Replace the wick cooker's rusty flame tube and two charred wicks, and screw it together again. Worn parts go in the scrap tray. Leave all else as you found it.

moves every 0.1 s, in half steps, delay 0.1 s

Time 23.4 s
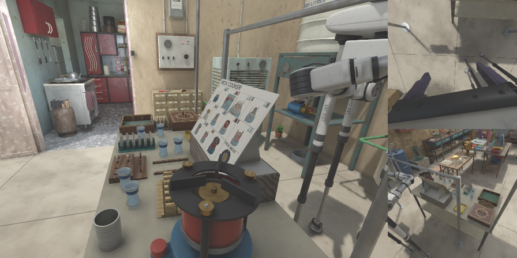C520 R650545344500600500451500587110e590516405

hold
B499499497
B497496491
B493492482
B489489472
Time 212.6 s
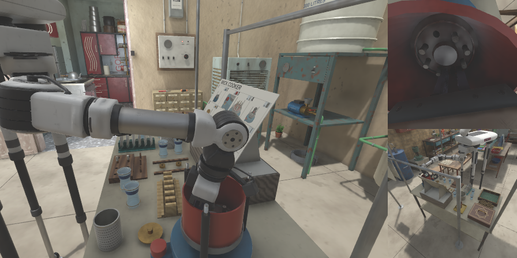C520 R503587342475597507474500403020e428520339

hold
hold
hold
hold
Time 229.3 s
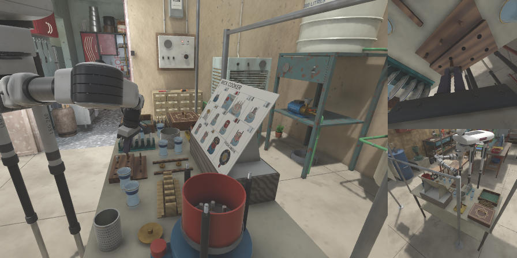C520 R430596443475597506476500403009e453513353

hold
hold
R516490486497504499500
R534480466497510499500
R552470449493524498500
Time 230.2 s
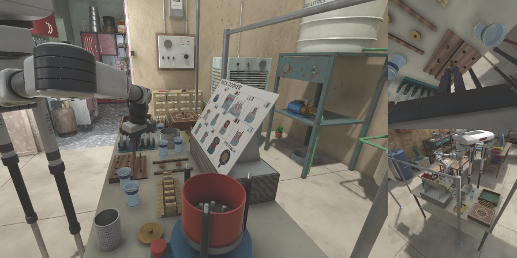C520 R443588429480598506450495414009e443504340

R572464429486572490500
R570462430488572490500e455484459
R572460429490572491500e457496458
R573462426490570491500e462508459
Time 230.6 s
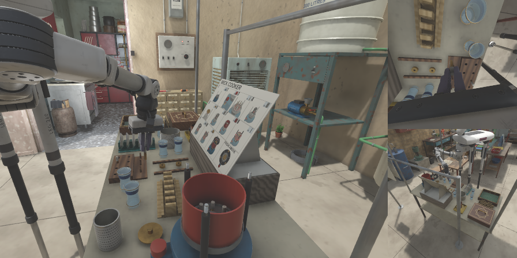C520 R458580414489599504413492451009e433496331

R574462424492570490500e462500467
R574464424494572489500e464486477
R573464425496572489500e469492479
R571464425496572489500e475506477
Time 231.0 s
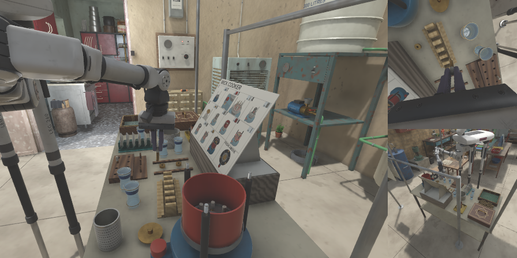C520 R474572398497600502400497503009e424495324

R571464425498572488500e477498483
R569464428500572487500
R568464429502572487500
R569462426503570486500e487510488
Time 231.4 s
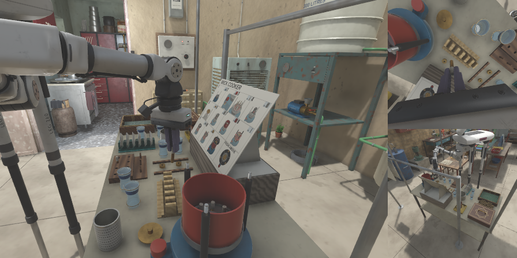C520 R491563380507600500419506559009e418493321

R567462422506570487500e491520486
R569466420508572486500
R567466420508572486500
R566468423510570486500
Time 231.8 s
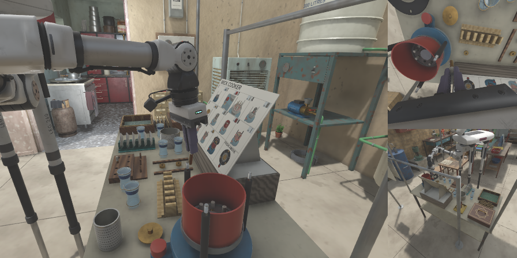C520 R503556365515599499455508589009e417496319

R564470424510566486500
R561470422509554488500
R557472428507542491500
R547478442506526494500
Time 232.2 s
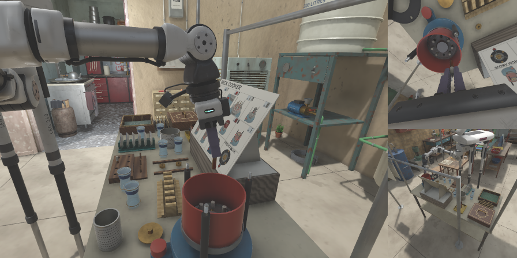C520 R516549348523597497501503600009e417494320

R535486462502512495500
R518494481
hold
hold
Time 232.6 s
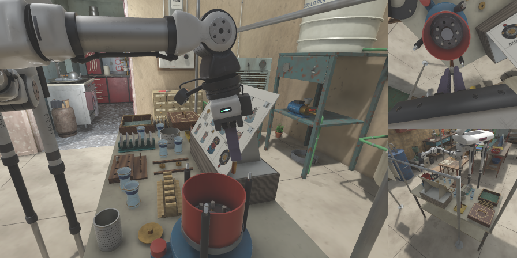C520 R524546339526597497514500599009e420495321

hold
hold
R502524499
R502552499
R502576499
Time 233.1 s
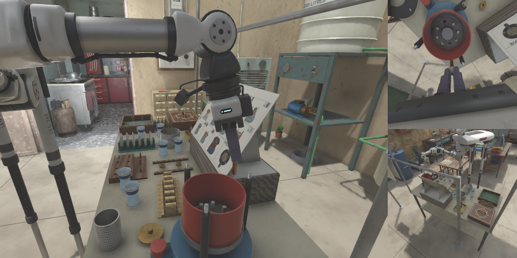C520 R524549338526597496514500599009e421498321

R501586497
R500596500
R499598503
R499582503
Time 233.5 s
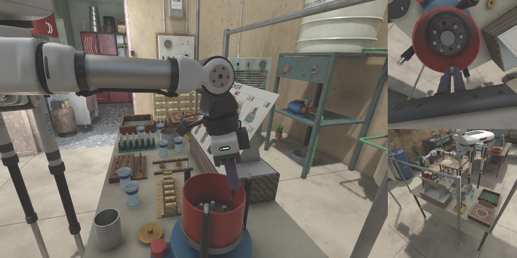C520 R524565338526597496514500599009e421504319

R498556501
R500528500
hold
hold
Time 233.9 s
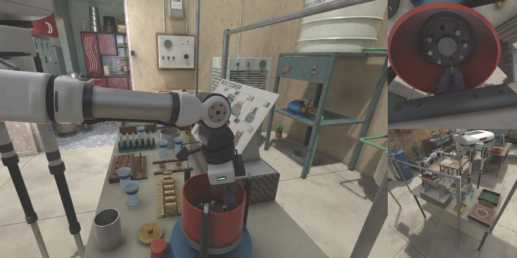C520 R524578339526597496514500599009e422510318

hold
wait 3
R500508500
R497516499501500502500
R497518499
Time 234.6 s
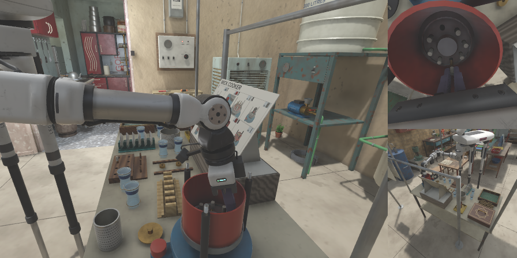C520 R524580338525597497514500599009e422511318

R500516500
R501510502
hold
R500500500
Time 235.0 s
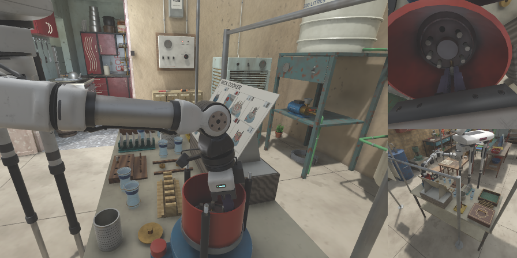C520 R524582339525597497514500599009e422512318

hold
R500502500
R500514500
R502526499
R502530499
R500526500
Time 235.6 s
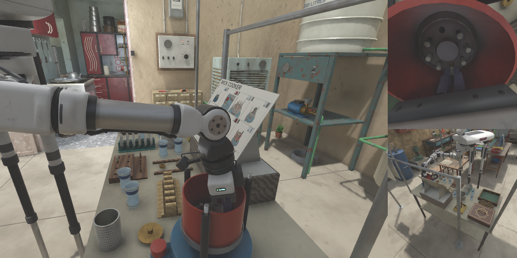C520 R524586338525597497514500599009e423514318

R500514500
hold
hold
R500502500
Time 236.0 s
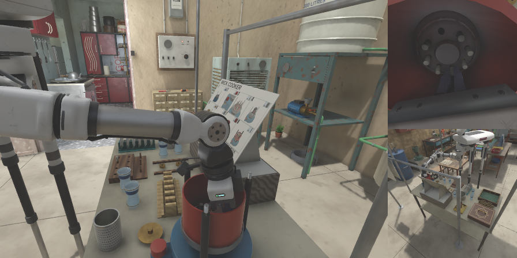C520 R524587339525597497514500599009e423515318

R500498500
hold
R502496499
hold
hold
R500498500
R502500499500500500514
R502502499500500500509
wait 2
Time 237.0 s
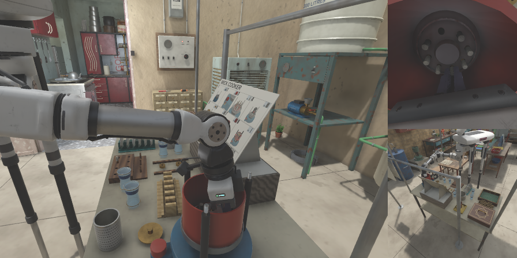C520 R524587339525597497514500599009e423515318

hold
hold
hold
hold
hold
